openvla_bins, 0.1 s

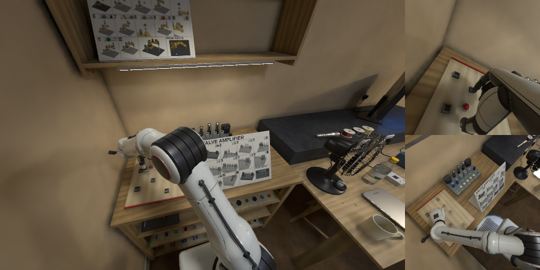R -340 179 867, 0 80 61, 8 -60 79, 53, tips 21 17 177, 21 121 178, 9 62 105, -14 57 94, -30 55 85. Base. Camera 1545, 0 -79 -61

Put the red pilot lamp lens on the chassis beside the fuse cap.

128 128 128 128 128 128 77 128 130 123 128 125 124 128 128 128 128 128 128 128 128 128 128 128 128
